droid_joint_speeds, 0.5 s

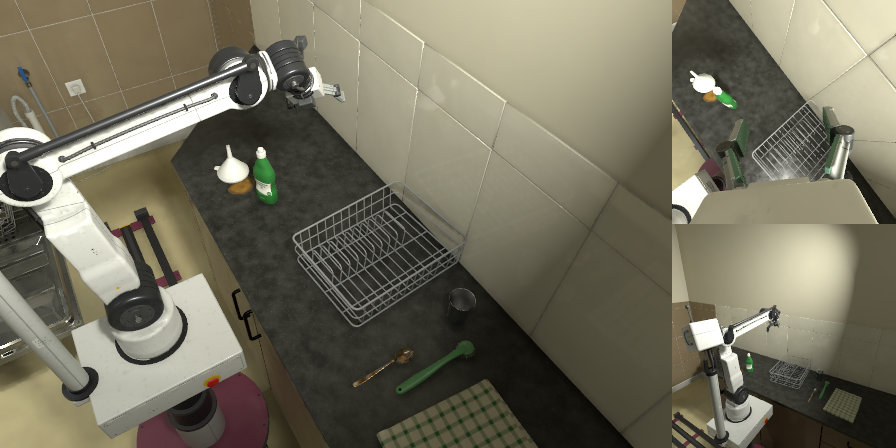R joints 94 -7 82 29 62 104, 100 -579 523, 40 -49 -77, -48 -83 28, 103. Torso joints 299. Camera -821 -82 1255, 57 -34 -75, -51 -86 -1

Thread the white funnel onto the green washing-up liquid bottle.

[-0.39, 0.05, 0.34, -0.14, -0.07, 0.45, 0.27, 0.000]
